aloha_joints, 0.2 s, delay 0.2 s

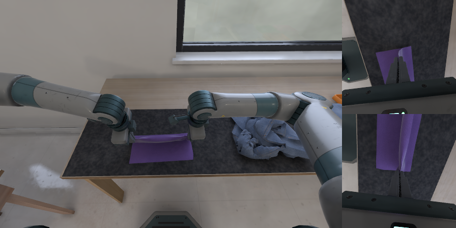R joints 71 30 -84 130 -118 99 3, 479 -88 92, 21 0 -98, 98 5 21, 2. L joints 90 42 -108 137 65 -80 11, 462 173 91, 20 0 -98, 98 4 20, 2. Torso joints 718. Base. Head 0 49. Camera 134 0 640, 66 0 -75, 0 -100 0
[1.567, 0.732, -1.877, 2.388, 1.129, -1.390, 0.191, 0.02, 1.233, 0.522, -1.462, 2.269, -2.052, 1.730, 0.061, 0.02, 0.718, 0.000, 0.000, 0.000, 0.000, 0.851]

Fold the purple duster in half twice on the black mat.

[1.405, 0.714, -1.964, 2.454, 0.846, -1.429, 0.330, 0.00, 1.107, 0.520, -1.577, 2.335, -2.283, 1.725, 0.140, 0.00, 0.726, 0.000, 0.000, 0.000, -0.001, 0.851]
